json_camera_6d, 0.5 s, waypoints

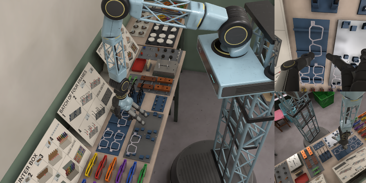R -75 150 1728, 7 71 71, 96 15 -24, 36, tips 0 -31 176, 30 124 157, 0 29 178, -30 124 157. Camera 1390, -7 -70 -71
{"arm": {"position": [-0.075, 0.150, 1.728], "rotation": [0.281, -0.691, 0.665, 0.957, 0.155, -0.244], "gripper": 0.036, "thumb": [0.000, -0.031, 0.176], "index": [0.030, 0.124, 0.157], "middle": [0.000, 0.029, 0.178], "ring": [-0.030, 0.124, 0.157]}}

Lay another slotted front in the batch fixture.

{"arm": {"position": [-0.085, 0.141, 1.772], "rotation": [0.283, -0.690, 0.666, 0.957, 0.156, -0.244], "gripper": 0.037, "thumb": [0.000, -0.032, 0.176], "index": [0.030, 0.125, 0.158], "middle": [0.000, 0.028, 0.178], "ring": [-0.030, 0.125, 0.158]}}
